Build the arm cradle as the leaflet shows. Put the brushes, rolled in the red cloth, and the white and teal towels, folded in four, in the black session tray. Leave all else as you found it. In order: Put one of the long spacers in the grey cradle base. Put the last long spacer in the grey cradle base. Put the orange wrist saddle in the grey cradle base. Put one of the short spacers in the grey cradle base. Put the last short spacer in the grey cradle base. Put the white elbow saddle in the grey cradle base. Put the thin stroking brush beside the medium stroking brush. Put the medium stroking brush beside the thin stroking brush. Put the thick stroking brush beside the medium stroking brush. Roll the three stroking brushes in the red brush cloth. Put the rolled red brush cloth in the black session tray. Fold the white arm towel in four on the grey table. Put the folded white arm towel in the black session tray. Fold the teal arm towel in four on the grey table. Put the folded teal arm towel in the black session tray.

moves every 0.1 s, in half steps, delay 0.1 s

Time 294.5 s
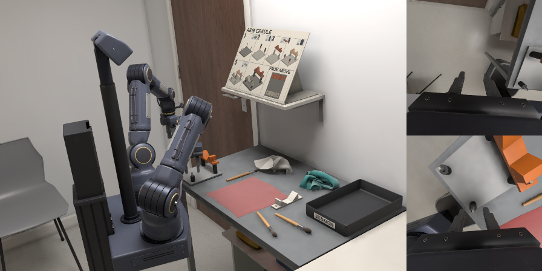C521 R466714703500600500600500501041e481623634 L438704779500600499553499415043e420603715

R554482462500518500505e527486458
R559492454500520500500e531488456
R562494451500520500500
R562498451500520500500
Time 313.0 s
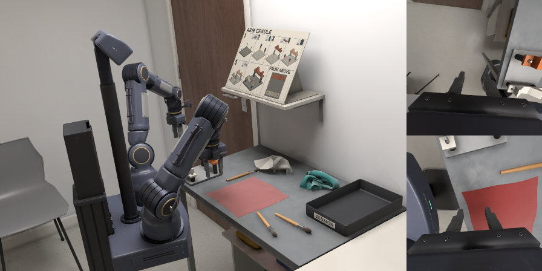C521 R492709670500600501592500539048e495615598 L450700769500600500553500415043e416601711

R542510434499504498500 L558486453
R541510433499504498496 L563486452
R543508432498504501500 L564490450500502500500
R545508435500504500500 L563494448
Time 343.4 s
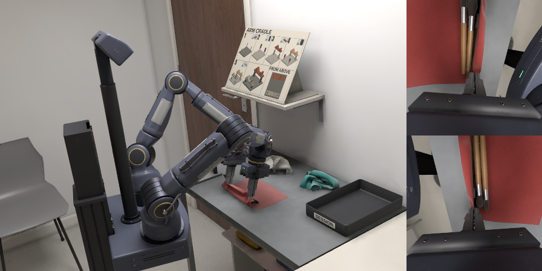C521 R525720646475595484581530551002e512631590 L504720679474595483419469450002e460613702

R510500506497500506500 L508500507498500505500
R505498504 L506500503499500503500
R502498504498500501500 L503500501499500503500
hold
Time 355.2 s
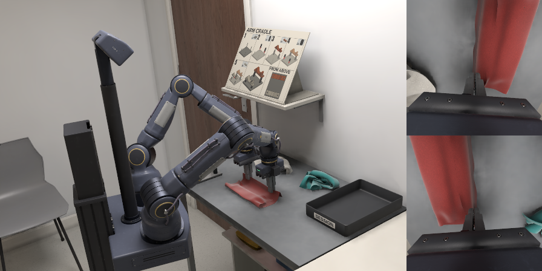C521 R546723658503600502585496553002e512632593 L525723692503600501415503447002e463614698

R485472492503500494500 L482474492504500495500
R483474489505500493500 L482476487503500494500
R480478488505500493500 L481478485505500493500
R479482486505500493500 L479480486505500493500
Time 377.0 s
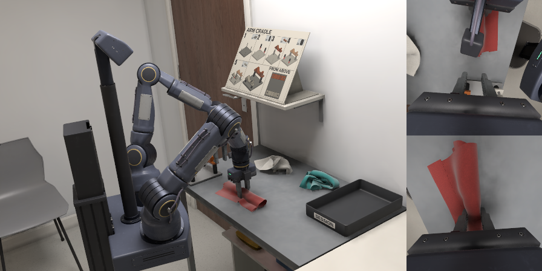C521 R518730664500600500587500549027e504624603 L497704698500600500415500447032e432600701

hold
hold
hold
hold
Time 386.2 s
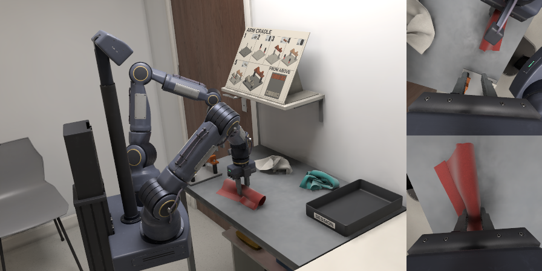C521 R518724664500600500587500549027e502622601 L497690705503600499437501423032e423599703

R501464497502504499500 L514484517498468492508
R500464496500504500500 L515490519499468489500
R500466496500504500500 L515492519499468489500
R501466497500504500500 L514492517497468490500
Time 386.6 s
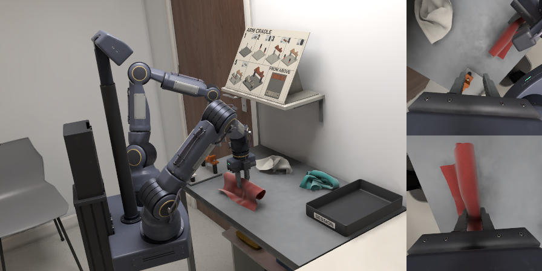C521 R518717664500600501588499547027e500619598 L500687710510600499458503409040e422599704

R503464496500506500500 L512490518497468490505
R502464495500508500500 L513490520499468489500
R501466493500508500500 L514492517499468489503
R502466495500508500500 L514492517499468489500
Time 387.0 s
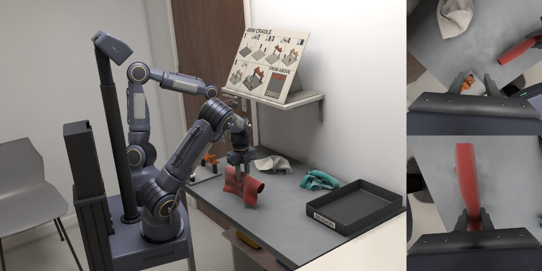C521 R519709663500600500591500542026e497616596 L504686714518598501482504402048e421599704

R503466496500508500500 L513492520499470489500
R501466497500508500504 L513490520497470490500
R501466497500508500500 L513490520497468490505
R503472496500508500500 L513490516500470491500
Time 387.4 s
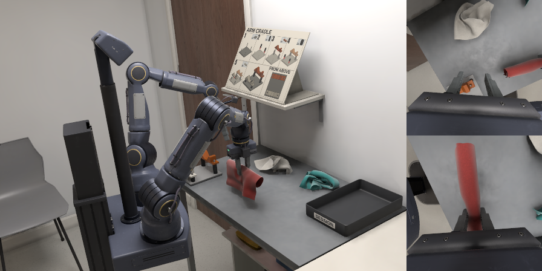C521 R519702663500600501593500536026e495614594 L507684719524597504507502400053e420599704

R501478497500506500500 L513492516500470491500
R500486496500504500500 L511494512498476492500
R500492496 L507494510499480494500
R499496498 L504496507500486496500
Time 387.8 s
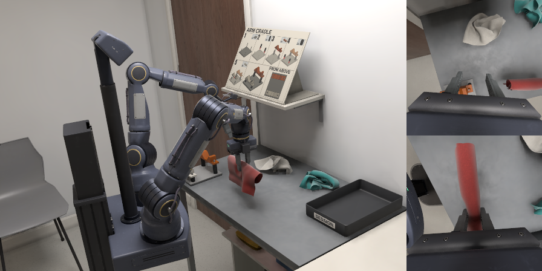C521 R520699662500600500594500533026e494613593 L510683722529595508526500403053e420599704

L501498506501492497505
hold
R499498498 L497498499499500498500
hold
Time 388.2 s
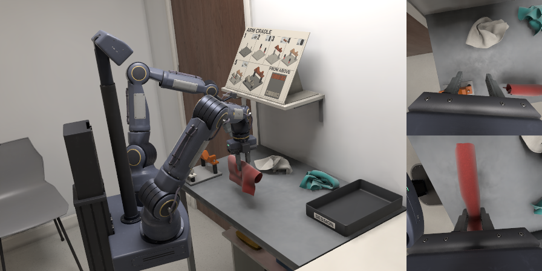C521 R520699662500600500594500533026e494613593 L510683723530595509529500404057e420599704

L499498498500500500500
L499498498500500500497
hold
hold
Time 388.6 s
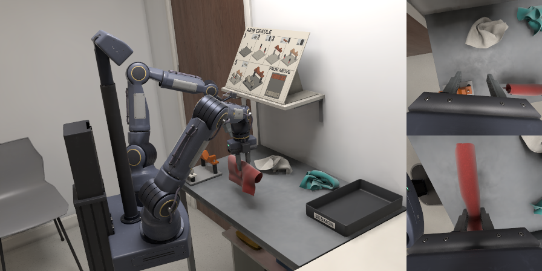C521 R520698662500600500594500533026e494613593 L510683723530595509529499404058e420599704

L499500498500500500507
hold
hold
hold
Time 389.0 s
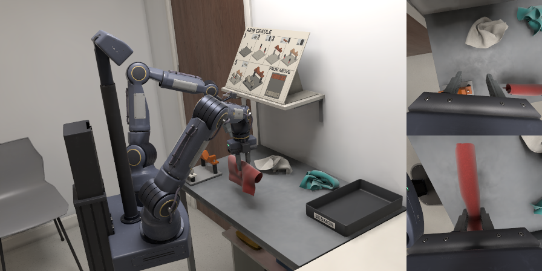C521 R520698662500600500594500533026e494613593 L510683723530595508529499404055e420599704

hold
hold
hold
hold
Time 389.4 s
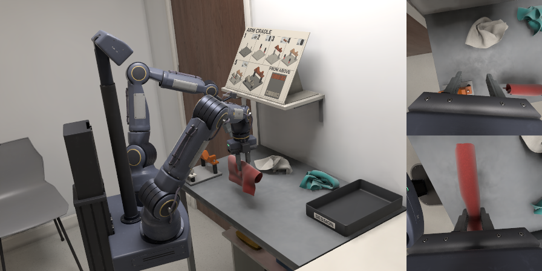C521 R520698662500600500594500533026e494613593 L510683723530595508529499404055e420599704

hold
hold
hold
hold
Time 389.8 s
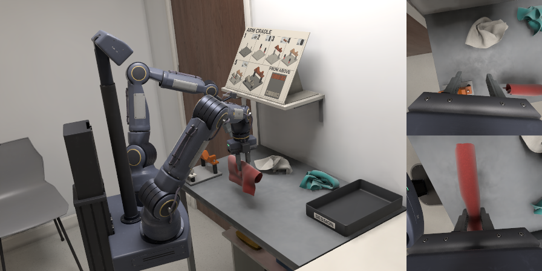C521 R520698662500600500594500533026e494613593 L510683723530595508529499404055e420599704

hold
hold
hold
B500499501
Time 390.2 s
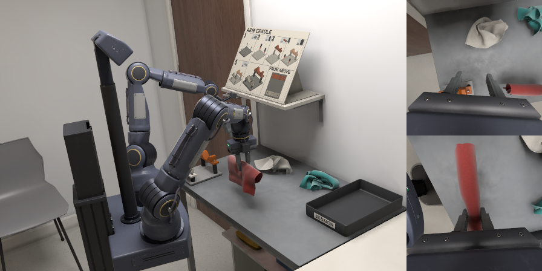C521 R520698662500600500594500533026e494613593 L510683723530595508529499404055e420599704

B501497502
B502496503
B502495504
B502494505
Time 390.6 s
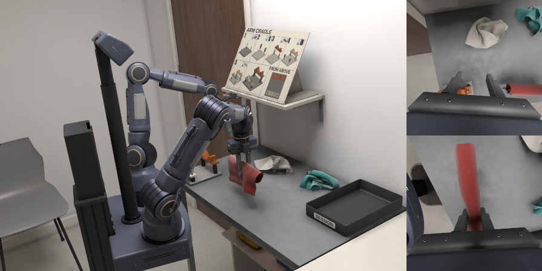C521 R521699662500600500594500534026e495613592 L510683723530595509530499405055e421599702

B502492506
B503492506
B503492506
B503491507
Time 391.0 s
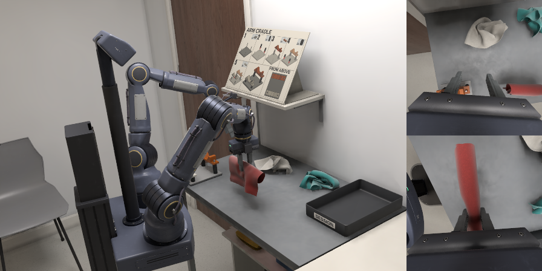C521 R522698661500600500593500536026e498613591 L511683721530595509532499405055e422599700

B504490508
B504490507
B503490507
B503491507
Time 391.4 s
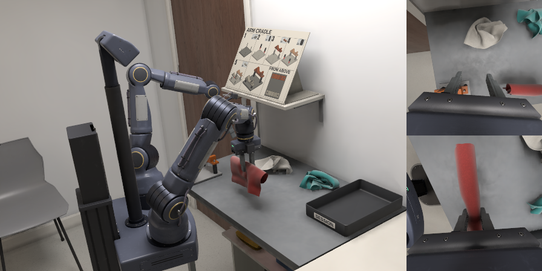C521 R524699659500600500593500538026e501613589 L511683720529595510534499406055e423599696

B503491508
B503491507
B503492506
B503493505
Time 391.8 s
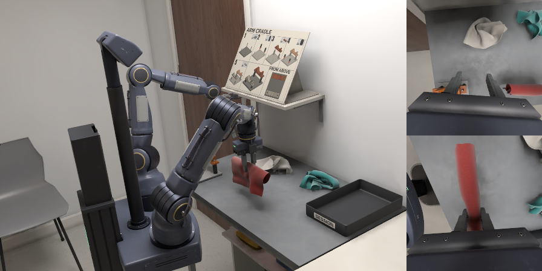C521 R526698659500600500592500540026e505613588 L512683719529595511536499407055e424599693

B502494505
L497498499 B502495504
B501496503
B501497502
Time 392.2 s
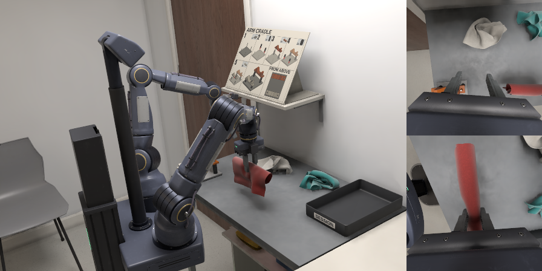C521 R527698658500600500591500541026e506613587 L512683718529595511537499407055e424599691

hold
hold
B500499501
B501497502
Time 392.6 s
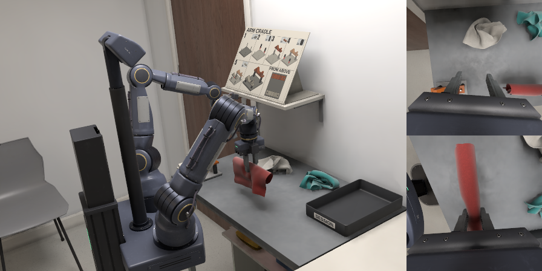C521 R527698658500600500591500541026e507613587 L512683718529595511537499407055e424599691

B502496503
B502495504
B502494505
B502493505
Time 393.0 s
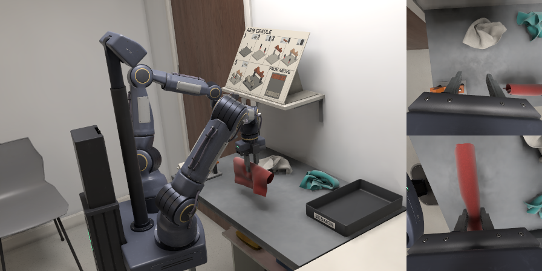C521 R528698657500600500591500542026e509613586 L512683717529595511538499408055e425599689

B503492506
B503491507
B503491507
B503491507
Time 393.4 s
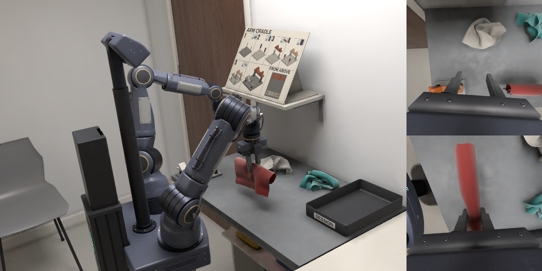C521 R530698656500600500590500544026e512613585 L513683716529595512540499408055e426599686

B503491507
B504490507
B504490507
B503491507
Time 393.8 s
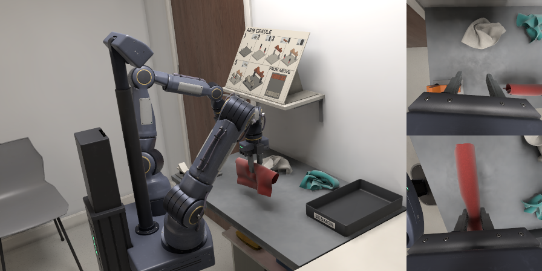C521 R532698655500600500589500546026e516613583 L514683714528595513542499409055e428599683

B503492507
B503492506
B502493505
B502494505
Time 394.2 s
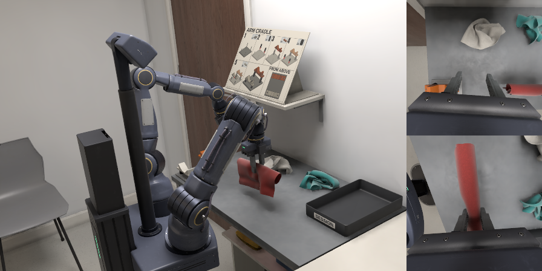C521 R534699655500600500588500547026e519613582 L514683713528595513544499410055e429599680

B502495504
B501496503
L499498498
hold
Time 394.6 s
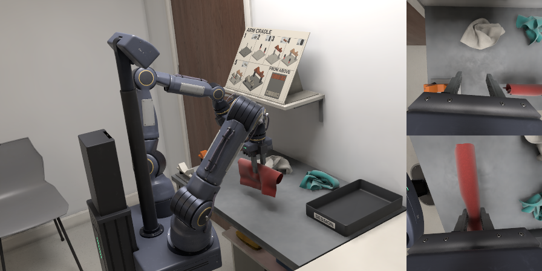C521 R534698654500600501588500548026e520613582 L515683713528595513545499411055e429599679

B501499501
B501498502
B501497502
B501496503
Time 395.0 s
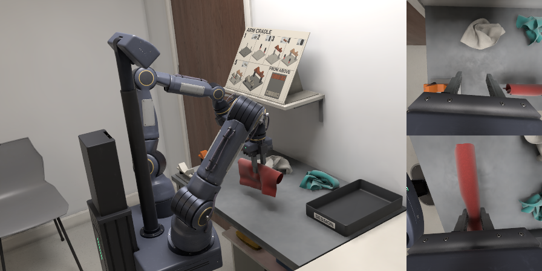C521 R535699654500600500587500549026e521613582 L515683713528595513545499411055e430599678

B502495504
B502494505
B503493505
B503492506
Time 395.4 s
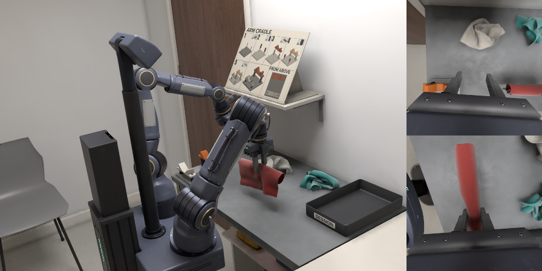C521 R536698654500600500587500550026e523613581 L515683712528595514546499411055e431599676

B503491507
B503490507
B503490507
B504491508
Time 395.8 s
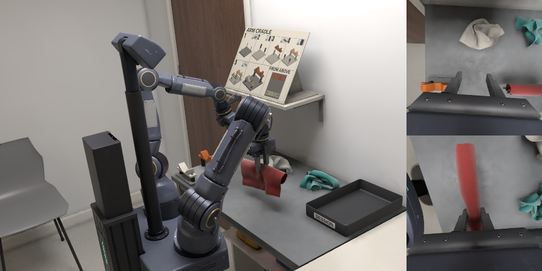C521 R538698653500600500586500552026e527613580 L516683710528595515548499412055e432599673

B504491508
B503490507
B503490507
B503492506
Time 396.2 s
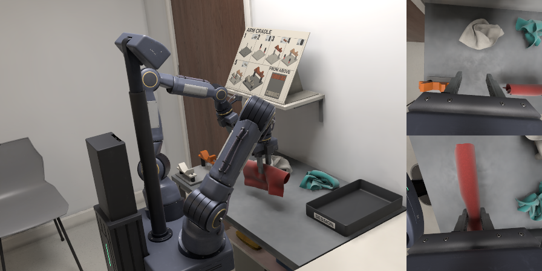C521 R540698652500600501584500554026e530613579 L517683709527595515550499414055e434599670

B503493506
B502493505
B502494504
B502495504
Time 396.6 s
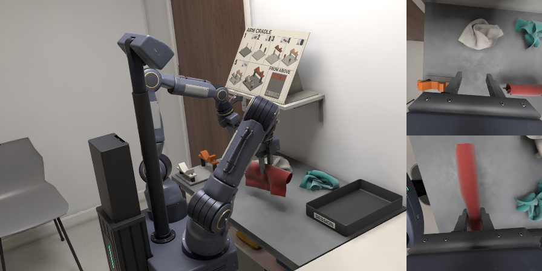C521 R542699652500600500584500555026e533613578 L517683708527595515552499414055e435599668

B501497503
B501498502
hold
B501498501
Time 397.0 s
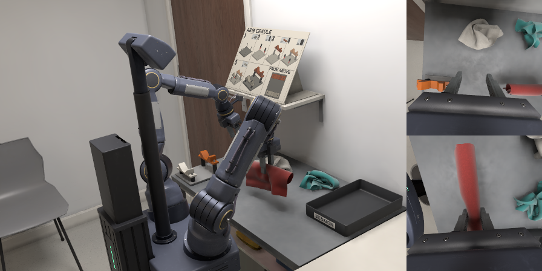C521 R542698651500600500583500556026e534613578 L517683708527595516552499415055e435599667

B501496503
B501496503
hold
hold
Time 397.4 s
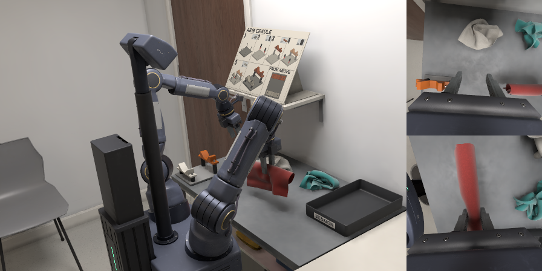C521 R543698651500600501583500556026e535613577 L518683707527595516553499415055e436599666

hold
hold
hold
R503498496500502500500
R505496493500506500500
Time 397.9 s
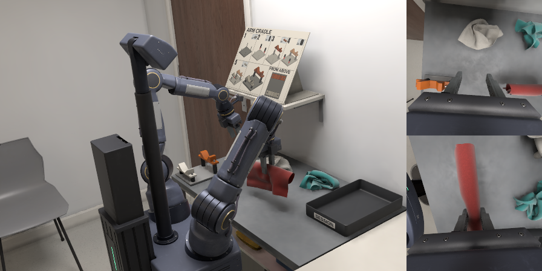C521 R543698651500600500583500556026e535613577 L518683707527595516553499415055e436599666

R512494489500512500500
R519492485500516500500
R528490480500522500500
R534490475500526500500
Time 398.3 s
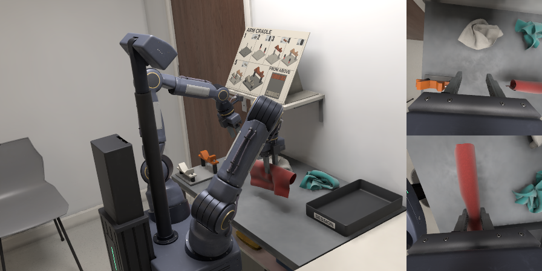C521 R548697648500600500589500545026e535612575 L518683707527595516553499415055e436599666

R536488474500528500500
R538488473500530500500
R537488476500530500500
R535488477500530500500
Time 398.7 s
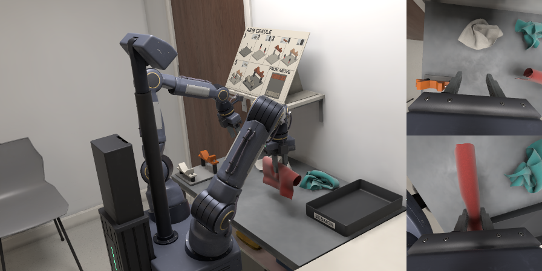C521 R556695643500600500597500524026e535611571 L518683707527595516553499415055e436599666

R540488476500530500500
R541490475499530498500
R542492473499530498500
R546494471500530500500
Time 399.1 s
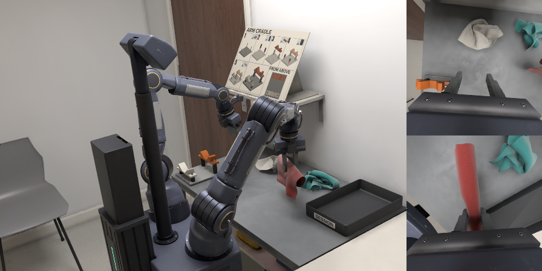C521 R565693637500600500600500500026e535611569 L518683707527595516553499415055e436599666

R548494472500530500500
R552494474500530500500
R554496473500530500500
R556498472500528500500
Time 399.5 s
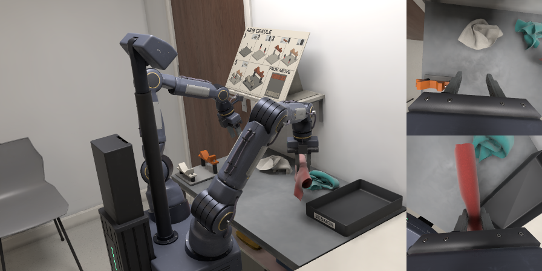C521 R577692632500600500597500477026e537612567 L518683707527595516553499415055e436599666

R556498472502530499500
R556498472501530497500
R557498471499530498500
R557500471500530500500
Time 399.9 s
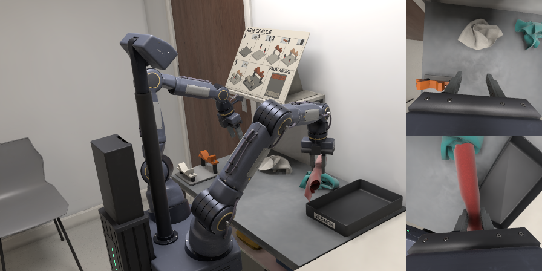C521 R590692625500600500590500455026e541615567 L518683707527595516553499415055e436599666

R555500471500530500500
R555498471500530500500
R556496470500530500500
R556498470499528498500
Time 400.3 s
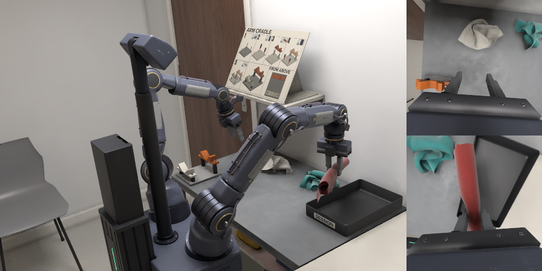C521 R603692619500600500577500436026e545618568 L518683707527595516553499415055e436599666

R556504470499528498500
R554510469502526499500
R554516469502524499500
R550520471500522500500
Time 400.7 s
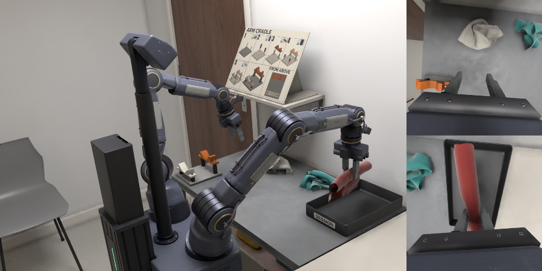C521 R615694612500600500563500422026e550624569 L518683707527595516553499415055e436599666

R541522475500518500500
R530520479499512498500
R516514487499508498500
R509508491
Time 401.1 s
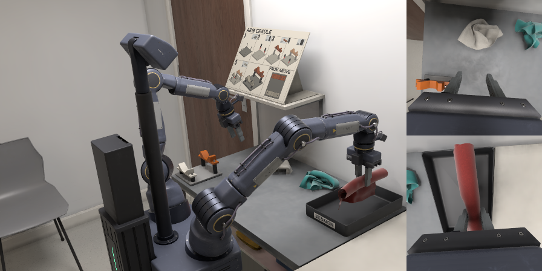C521 R622699608500600500554500416026e555629570 L518683707527595516553499415055e436599666

R504502495502502499500
hold
hold
hold
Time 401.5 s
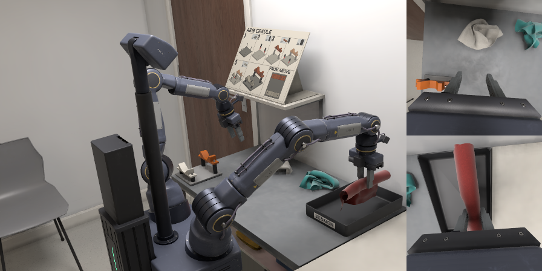C521 R623700608500600500553500415026e555629570 L518683707527595516553499415055e436599666

hold
hold
hold
hold
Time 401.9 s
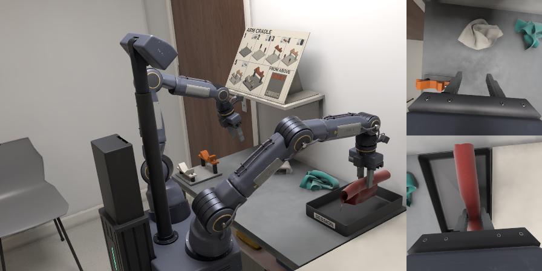C521 R623700608500600500553500415026e555629570 L518683707527595516553499415055e436599666

hold
R499496498
R503496496 L498500501499498498500
R504494491 L500502504499496498500
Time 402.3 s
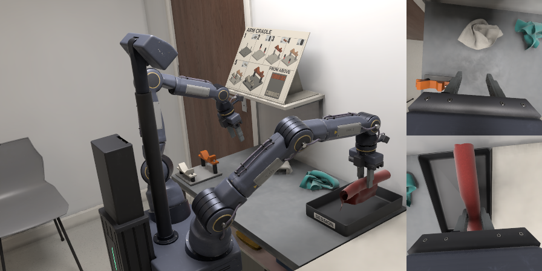C521 R623699607500600500553500415026e555630570 L518683707527595516553499415055e436599666

R506492486 L501504506498494496500
R510488481 L501506506495494496500
R510488476 L499506507495492496500
R511488474 L502508512495490496500
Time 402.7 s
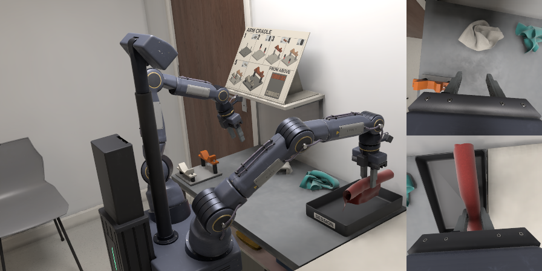C521 R626697604500600500553500415026e556630568 L518684709529595515557495418055e437600666

R513490473 L503510514494488494500
R513494473 L503510514493486492500
R513496473 L502510512493486492500
R514498475 L499510512493488492500
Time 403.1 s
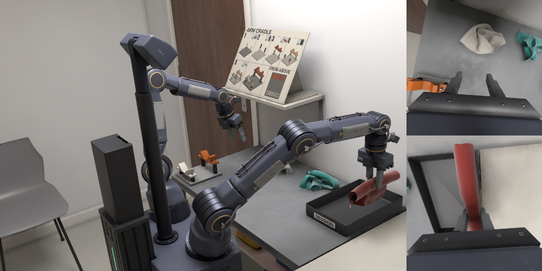C521 R629696598500600500553500415026e557631566 L519687712532594513565488425055e439600667

R514500475 L498510513495488491500
R513500473 L500510513496488493500
R514500475 L503510514494486494500
R514504476 L503510514494486494500
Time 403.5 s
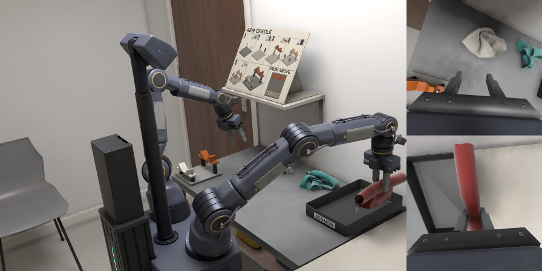C521 R632697592500600500553500415026e559633564 L520689716536593513571482432055e441600668

R514506476 L503510514493488492500
R513506477 L503510514493488492500
R510512481 L503510514493486492500
R508518485 L503510514493486492500
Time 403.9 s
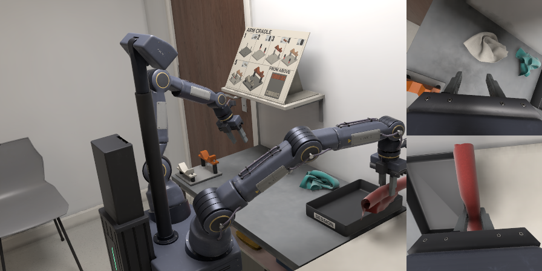C521 R636699587500600500553500415026e561636563 L521692719540591512576475441055e443601670

R506522486 L501510515493488492500
R504524491 L501510515494488494500
R501526497 L501510515494488494500
R496526502 L501510515493488492500
